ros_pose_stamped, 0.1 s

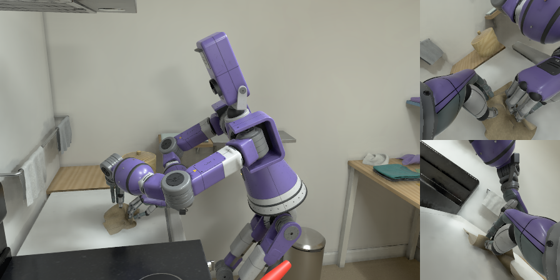R 489 60 29, 74 10 -67, 66 10 74, 0, tips 17 43 123, 21 58 126, 4 56 124, -13 52 122. L 538 28 79, -1 1 -100, -10 100 1, 26, tips 15 -26 125, 21 -68 126, 4 -67 125, -13 -67 122. Base. Camera 380 1310 724, -15 -95 -29, -99 15 2
right_pose: {position: {x: 0.4891, y: 0.0596, z: 0.0286}, orientation: {x: 0.597, y: 0.691, z: 0.307, w: 0.267}}
right_gripper: {position: 0.0000}
right_thumb: {thumb_x: 0.0165, thumb_y: 0.0429, thumb_z: 0.1225}
right_index: {index_x: 0.0210, index_y: 0.0577, index_z: 0.1255}
right_middle: {middle_x: 0.0044, middle_y: 0.0558, middle_z: 0.1244}
right_ring: {ring_x: -0.0127, ring_y: 0.0522, ring_z: 0.1217}
left_pose: {position: {x: 0.5380, y: 0.0277, z: 0.0789}, orientation: {x: 0.049, y: -0.999, z: -0.005, w: 0.003}}
left_gripper: {position: 0.0261}
left_thumb: {thumb_x: 0.0150, thumb_y: -0.0263, thumb_z: 0.1246}
left_index: {index_x: 0.0210, index_y: -0.0675, index_z: 0.1255}
left_middle: {middle_x: 0.0041, middle_y: -0.0672, middle_z: 0.1252}
left_ring: {ring_x: -0.0128, ring_y: -0.0674, ring_z: 0.1217}
base: {forward: 0.0000, left: 0.0000, turn_left: 0.000}

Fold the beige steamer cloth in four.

right_pose: {position: {x: 0.4891, y: 0.0597, z: 0.0286}, orientation: {x: 0.597, y: 0.691, z: 0.307, w: 0.267}}
right_gripper: {position: 0.0004}
right_thumb: {thumb_x: 0.0165, thumb_y: 0.0538, thumb_z: 0.1183}
right_index: {index_x: 0.0204, index_y: 0.0479, index_z: 0.1221}
right_middle: {middle_x: 0.0045, middle_y: 0.0524, middle_z: 0.1227}
right_ring: {ring_x: -0.0127, ring_y: 0.0521, ring_z: 0.1217}
left_pose: {position: {x: 0.5385, y: 0.0277, z: 0.0794}, orientation: {x: 0.049, y: -0.999, z: -0.005, w: 0.003}}
left_gripper: {position: 0.0281}
left_thumb: {thumb_x: 0.0151, thumb_y: -0.0251, thumb_z: 0.1247}
left_index: {index_x: 0.0210, index_y: -0.0687, index_z: 0.1255}
left_middle: {middle_x: 0.0041, middle_y: -0.0689, middle_z: 0.1252}
left_ring: {ring_x: -0.0128, ring_y: -0.0694, ring_z: 0.1217}
base: {forward: 0.0000, left: -0.0003, turn_left: 0.000}
